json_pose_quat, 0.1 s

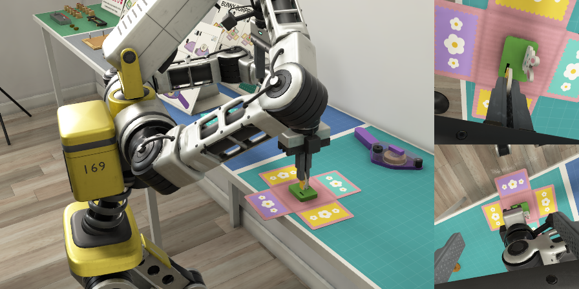R 313 -135 323, 0 0 -100, 0 100 0, 110. L 398 -125 72, 0 0 -100, 100 7 0, 3. Base. Camera -92 -1053 713, 26 84 -47, 95 -32 -5
{"right": {"position": [0.313, -0.135, 0.323], "rotation": [0.000, 0.000, -1.000, 0.000], "gripper": 0.110}, "left": {"position": [0.398, -0.125, 0.072], "rotation": [0.001, 0.680, 0.733, 0.000], "gripper": 0.003}, "base": [0.000, 0.000, 0.000]}

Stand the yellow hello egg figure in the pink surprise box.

{"left": {"position": [0.398, -0.124, 0.067], "gripper": 0.004}}
